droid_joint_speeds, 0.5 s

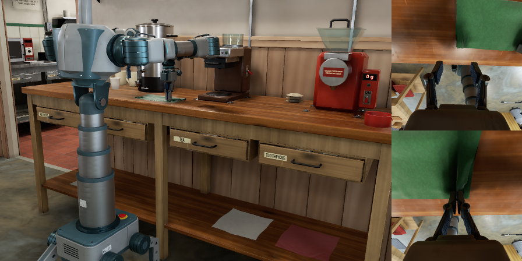R joints 96 28 -99 103 -89 82 -106, 465 -74 926, 0 0 -100, 1 -100 0, 2. L joints 104 40 -93 110 100 -91 69, 449 143 1020, 0 0 -100, -1 -100 0, 60. Torso joints 348. Base. Camera -1061 -1145 1226, 83 49 -25, 51 -86 1

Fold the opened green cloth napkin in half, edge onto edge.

[0.05, 0.01, 0.01, 0.01, 0.05, 0.02, 0.00, 1.00, 0.00, 0.00, 0.00, 0.00, 0.00, 0.00, 0.00, 0.37, 0.001, 0.000, 0.000, 0.000]
